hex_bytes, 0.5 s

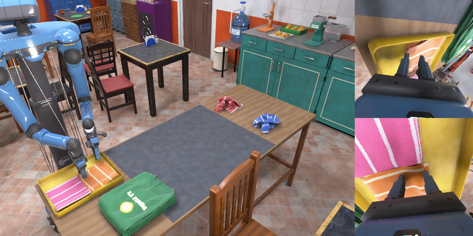R -608 1153 1146, 0 100 0, -64 0 76, 48. L -540 1131 1261, 27 76 -59, 50 -64 -58, 26. Base. Camera 1981, -2 56 83, 100 3 0

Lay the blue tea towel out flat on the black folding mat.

7FE8036F18008008007D9800800800800800800BA5800800800
